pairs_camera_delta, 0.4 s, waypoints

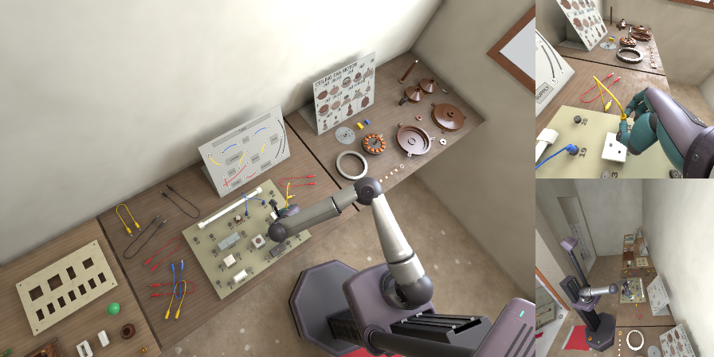R 82 135 1302, -26 -5 96, 91 -36 23, 2, tips 18 34 107, 18 56 108, 7 45 63, -10 43 56, -22 42 51. Base. Camera 1323, 9 -40 -91

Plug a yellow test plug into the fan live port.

position x=-44 y=+19 z=+1 rotation rx=+9.4 ry=+2.6 rz=+11.4 grip=-2 thumb thumb_x=+1 thumb_y=+6 thumb_z=-3 index index_x=+1 index_y=-6 index_z=-3 middle middle_x=+0 middle_y=+0 middle_z=+0 ring ring_x=+0 ring_y=+0 ring_z=+0 little little_x=+0 little_y=+0 little_z=+0
